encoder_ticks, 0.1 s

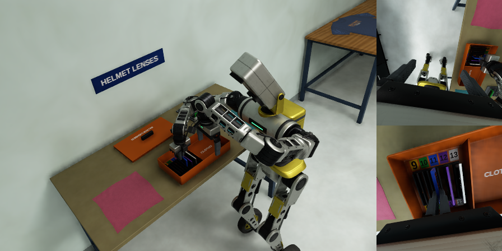R joints 53 62 -55 116 -109 103 -51, 389 -297 84, 2 -10 -99, -99 -15 0, 5. L joints 118 12 -75 75 -66 115 -107, 403 22 400, 0 0 -100, 0 -100 0, 110. Torso joints 433. Base. Camera 894 805 1215, -37 -71 -61, -84 53 -11
2656,2749,1421,3371,810,3215,1467,5,3389,2180,1193,2905,1292,3356,828,110,433,0,0,2048

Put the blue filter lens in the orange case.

2653,2746,1418,3370,805,3212,1469,0,3389,2180,1193,2905,1292,3356,828,110,433,0,0,2048
